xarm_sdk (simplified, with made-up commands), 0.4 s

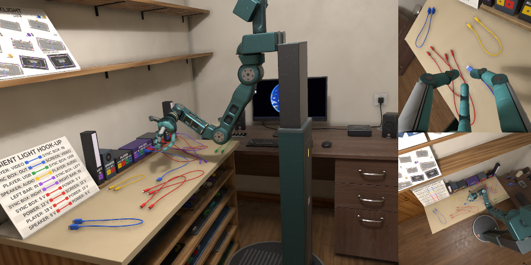R 484 226 975, 10 61 -78, 23 -78 -58, 26, tips 0 -21 153, 19 11 153, -18 11 152. Base. Camera -419 1508 1426, 45 -86 -25, -89 -45 -9
arm.set_servo_cartesian([483.6, 225.8, 974.8, -143.4, -12.6, 7.4])
arm.set_gripper_position(151)
arm.move_thumb(0.0, -21.3, 152.6)
arm.move_index(18.8, 10.9, 153.0)
arm.move_middle(-18.3, 10.6, 152.4)
base.move(0.0, 0.0, 0.0)

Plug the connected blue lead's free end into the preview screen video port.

arm.set_servo_cartesian([483.5, 225.8, 939.8, -143.4, -12.7, 7.3])
arm.set_gripper_position(152)
arm.move_thumb(0.0, -21.8, 152.6)
arm.move_index(19.1, 11.1, 152.9)
arm.move_middle(-18.8, 11.0, 152.9)
base.move(0.1, 0.0, 0.0)
